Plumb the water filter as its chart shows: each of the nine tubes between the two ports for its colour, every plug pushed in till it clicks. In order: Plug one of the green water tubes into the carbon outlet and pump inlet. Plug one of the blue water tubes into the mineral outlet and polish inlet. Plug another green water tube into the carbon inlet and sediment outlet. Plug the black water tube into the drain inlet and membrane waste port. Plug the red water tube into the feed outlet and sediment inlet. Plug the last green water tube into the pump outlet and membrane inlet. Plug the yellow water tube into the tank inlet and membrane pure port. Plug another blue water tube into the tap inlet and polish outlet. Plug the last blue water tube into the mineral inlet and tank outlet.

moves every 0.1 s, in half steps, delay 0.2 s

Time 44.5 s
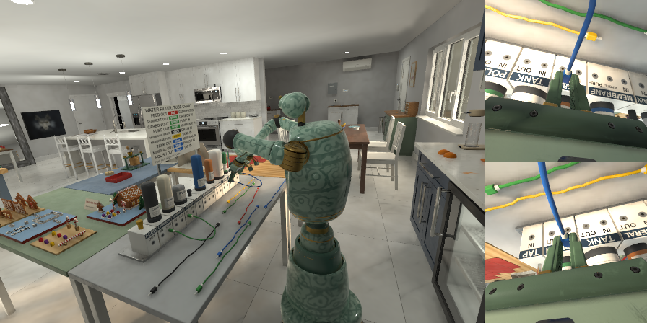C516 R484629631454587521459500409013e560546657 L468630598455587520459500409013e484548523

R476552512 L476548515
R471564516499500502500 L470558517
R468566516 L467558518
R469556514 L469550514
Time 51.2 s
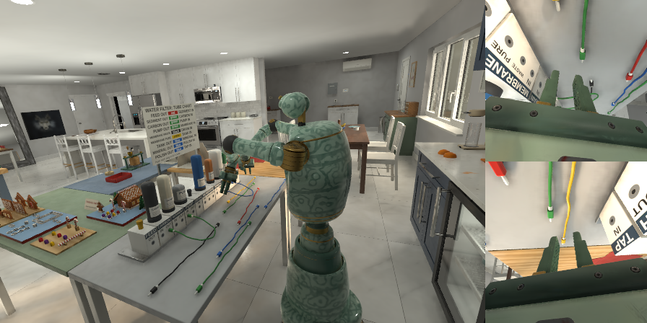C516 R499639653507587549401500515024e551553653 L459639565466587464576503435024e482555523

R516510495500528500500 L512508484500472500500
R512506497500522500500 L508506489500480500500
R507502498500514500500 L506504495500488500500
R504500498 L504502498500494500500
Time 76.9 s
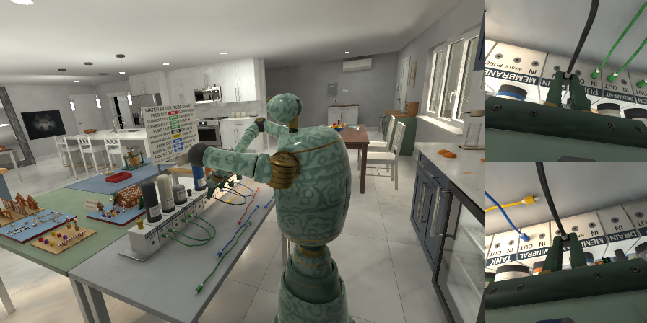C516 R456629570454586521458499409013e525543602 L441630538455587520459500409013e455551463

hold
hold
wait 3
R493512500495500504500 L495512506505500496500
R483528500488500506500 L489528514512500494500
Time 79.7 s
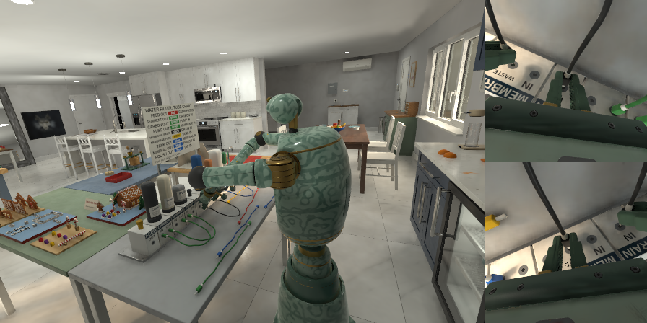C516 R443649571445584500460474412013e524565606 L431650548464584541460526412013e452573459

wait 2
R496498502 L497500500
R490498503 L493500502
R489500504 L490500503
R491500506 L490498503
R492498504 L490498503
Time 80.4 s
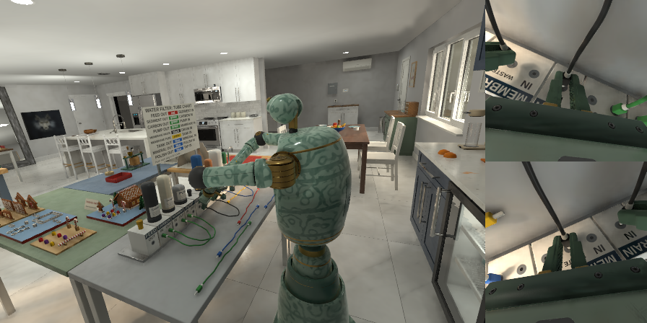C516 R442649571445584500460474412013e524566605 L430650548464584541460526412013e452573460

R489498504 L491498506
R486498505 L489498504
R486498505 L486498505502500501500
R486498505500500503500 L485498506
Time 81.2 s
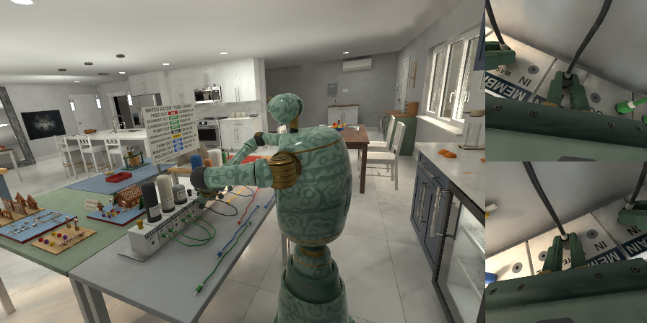C516 R439649573446584500460474412013e522566604 L427650550465584541460526412013e453574461

R497500500500500503500 L503500500502500501500
hold
R496500502
hold
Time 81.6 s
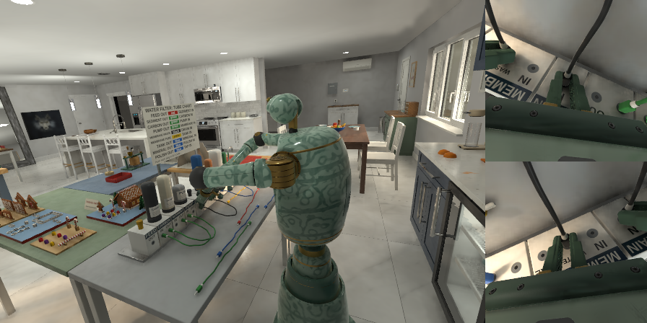C516 R439649573445584500460474412013e522566604 L427650550465584541460527412013e453574461

hold
R496498502502500501515 L503498500500500500514
R497498500502500501511 L503498500500500500511
R500500500 L501498498
R506498499 L502498497
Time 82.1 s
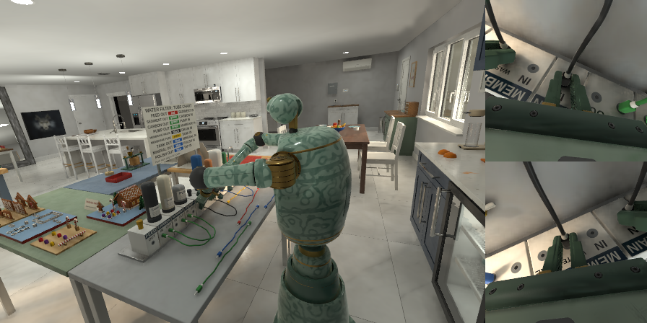C516 R439649573445584500460474412017e522566604 L427650550465584541460527412027e453574461

R508490503500504500500 L505490494499498502500
R512480507500506500500 L508480489499492502500
R526466515501510498500 L516468482498486499500
R542456527502516497500 L525460474497480498500
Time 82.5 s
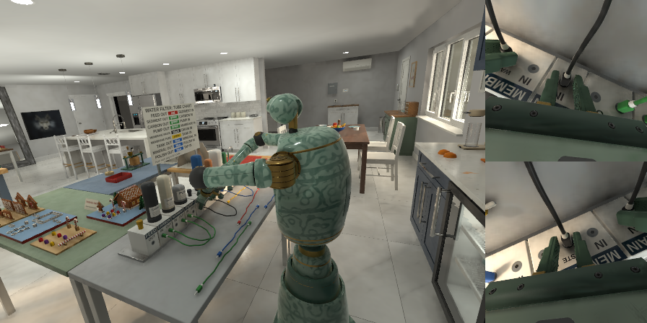C516 R439649574445584501459474413024e523566604 L427649549464584541461526412024e453573461

R553454540502522497500 L532458471496474499500
R558458549501526496500 L536462469494470498500
R560466553502528494500 L537472470494468498500
R559476551502528494500 L538482473494466498500
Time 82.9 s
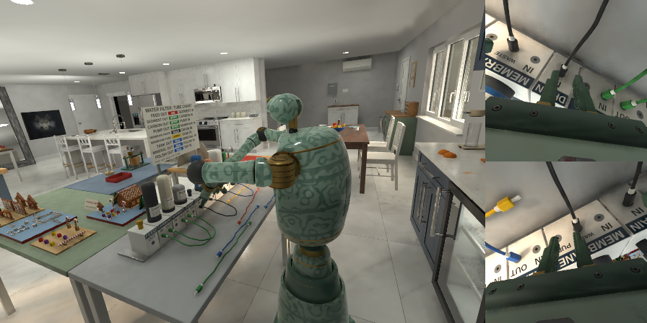C516 R447640579447584508449476418024e529559609 L432642544459585534474525407024e452566459

R556484549502530494500 L536490475494466498500
R552490547503530492500 L535496476492464497500
R554494545503530492500 L537500478494464495500
R554496545504530495500 L537502478495464496500
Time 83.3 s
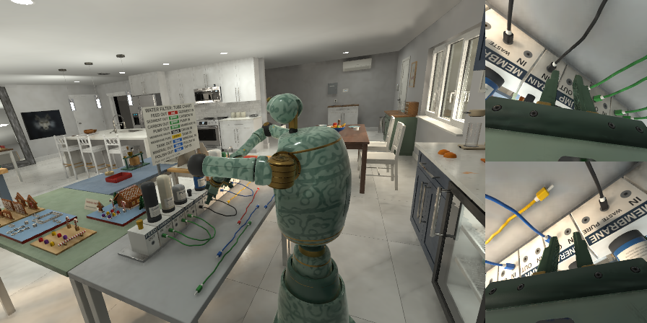C516 R459635590453586520432478430024e538553615 L440637538454586520498521402024e453560462

R555500543504532495500 L538504479494464498500
R554502541503532492500 L539506482492464497500
R553502540503530492500 L538508483492464497500
R551504538502530494500 L538508486494464498500
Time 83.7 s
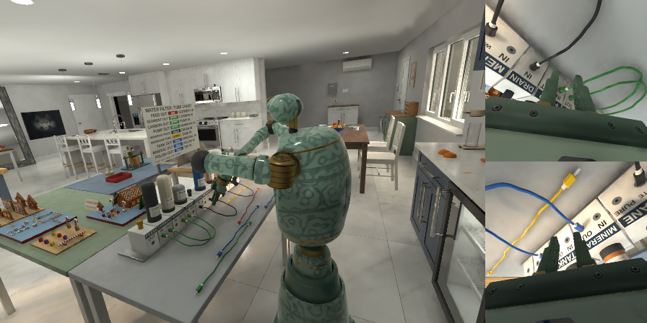C516 R470634600462587531417483447024e544551618 L448638533453588504525517405024e456559469

R551504536502530494500 L540508487494466498500
R553506532502530494500 L541508488494466498500
R551508528504530495500 L543510490494466498500
R550508527505530494500e514514508 L543510492494464498500
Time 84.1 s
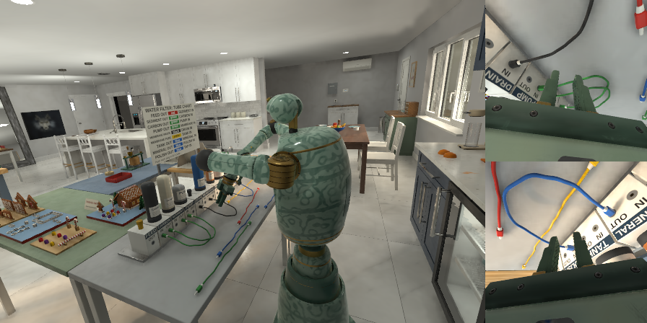C516 R481635608474588540407487467024e549550620 L456639530456589487550512414024e459560476

R550508527503530492500 L542510494495464496500
R549510524502530494500 L542510497495466496500
R549508522504530495500 L545510496494466498500
R550510520502528494500 L547512498494464498500
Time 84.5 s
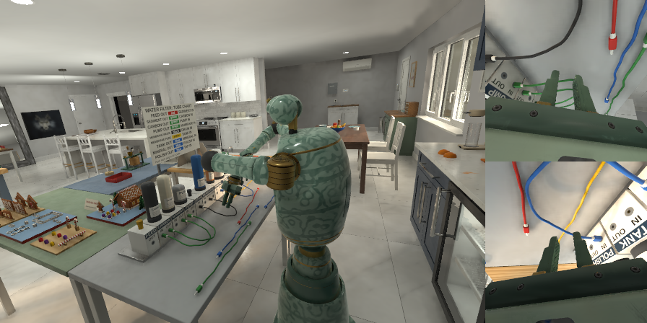C516 R492637615488588546401492488024e553552622 L466642528463589472571508430024e462563482

R550510520502528494500 L544512501494464498500
R548512519502530494500 L543512502495466496500
R544510515504526495500 L540510503495470496500
R538506513504522495500 L536508502495474496500
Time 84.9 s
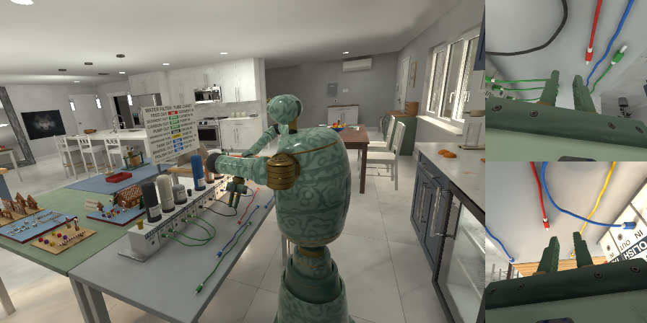C516 R502639620501587549401496510024e557553623 L476644528474588460587504452024e466568488

R528504509501516496500 L524506501497482498500
R516502505500510497500 L516504499498488499500
R506500502 L507502500
R503500500502502501500 L503500500
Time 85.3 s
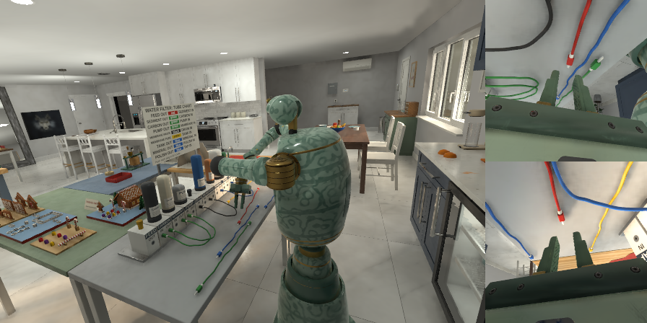C516 R510641623512586549404499527024e559554624 L483646528484587453595500469024e469572492

hold
hold
R500498500
hold
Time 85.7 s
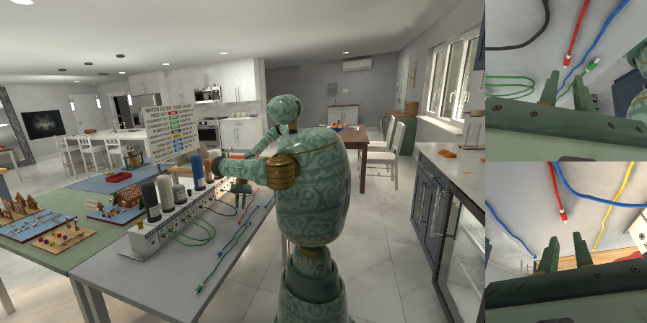C516 R511641623513586549404498529024e559555624 L484647528486587452596500472024e470573492

hold
L500500497
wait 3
R502512504e505514504 L499508494
R503528510498500499500e504532505 L498518489500498500500
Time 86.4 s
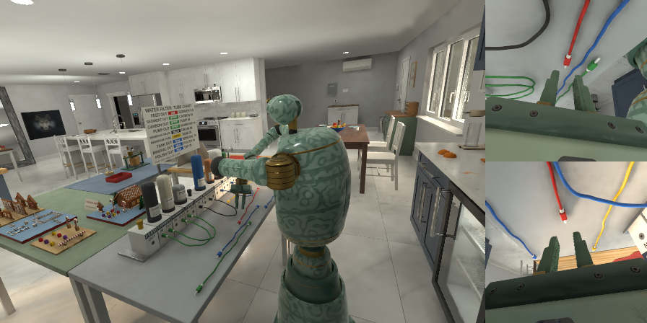C516 R511641623513586549404498529024e559555624 L484647528486587452596500472024e469573492

R508548519 L497530480
R509560524 L495540474500498500500
R509558522500500500500 L494542475
R508552516 L496540482
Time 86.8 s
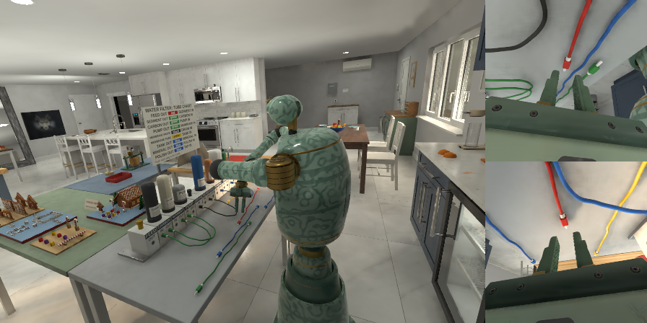C516 R512649626514587548404500529024e560560625 L483652525486587452596500472024e468575490

R506542509500500500500 L497534488
R504532505 L499528492
R500520503 L499520494
R499512502 L500514497
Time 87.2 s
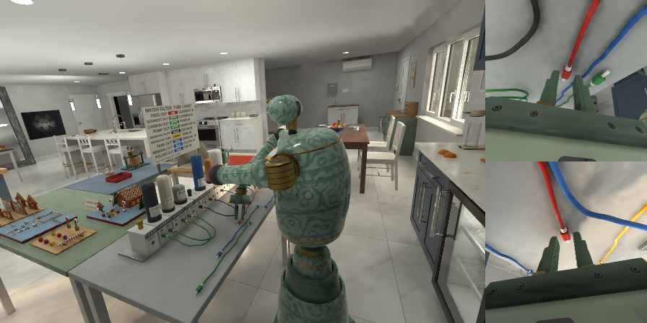C516 R514660630515586548404500529024e558566625 L482660522486587452596500473024e467581488

hold
R501500498
R501498498500500500476 L501500498500500500476
hold
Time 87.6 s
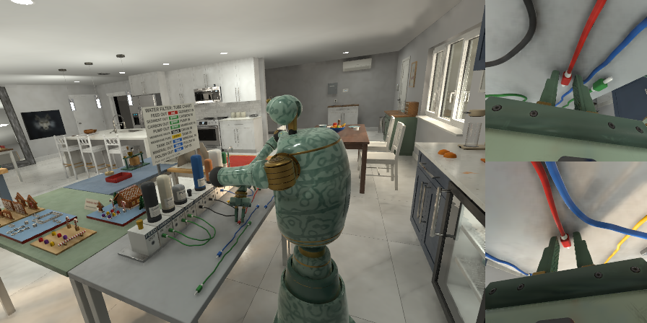C516 R513662630515586548404500529024e557568625 L482663521486587452596500473024e467583487

hold
hold
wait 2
R501488498500496500500 L502488501500504500500
R502476497500492500500 L502476501500508500500
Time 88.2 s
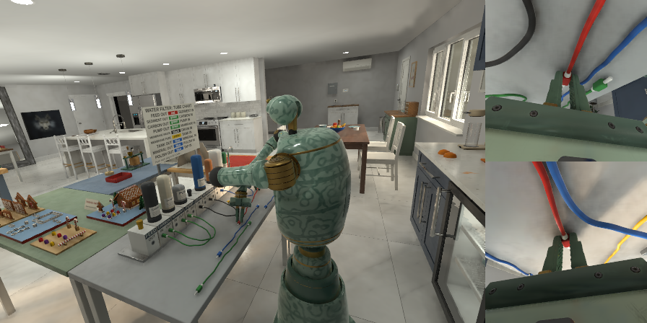C516 R514662630515586548404500529013e557568625 L482663521486587452596500473013e467583487

R502458494500486500500 L503458502502516501500
R500442490500480500500 L503442500500524500500
R493430482500476500500e538472506 L496428495500530500500
R486426475501472498500e532476504 L491424488498534499500
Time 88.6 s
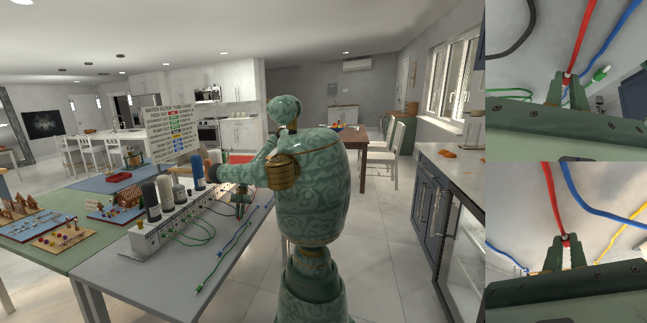C516 R514656629510587549402500521013e560565626 L483656522482587454593501464013e467579488

R478428463501470498500 L480428480497536500500
R466434452500470500500 L469436474499536502500e480440467
R457446440500470500500 L460446467500536500500
R449454432500470500500 L453454462498536499500
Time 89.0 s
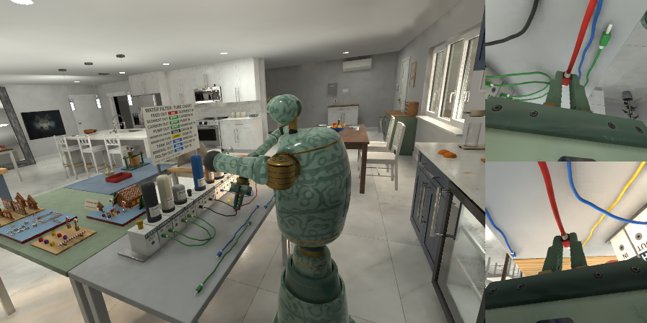C516 R510640622500586550400500499013e566559626 L479641518470587460581501441013e464564485

R443464425500470500500 L447464460498536499500
R440474420498470499500 L444474461500536500500
R435484417498468499500 L446482462499536502500
R432490414500468500500 L448488463499536502500
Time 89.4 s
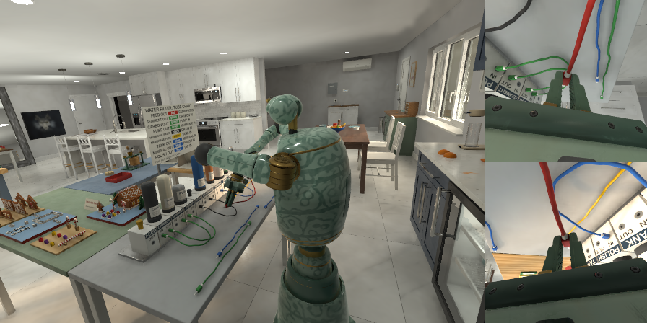C516 R499631607488586549403500477013e557552623 L468632511461587470561500421013e458553473

R432494414499470502500 L445494467500536500500
R432498414499470502500e423492453 L444498468500534500500
R430498413499470502500e427494451 L444498471500534500500
R432498414499470502500e432498447 L448498473500534500500
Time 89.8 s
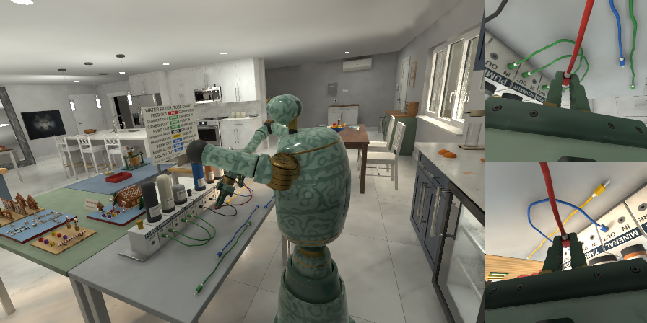C516 R484629589478586545411500455013e540550616 L456630503454587482537500407013e455547459

R430500413500470500500e437504448 L447498478500534500500
R430500413499472502500 L447498478502534501500
R432500414499472502500 L448500479502534501500
R430498413499472502500 L449498484500534500500
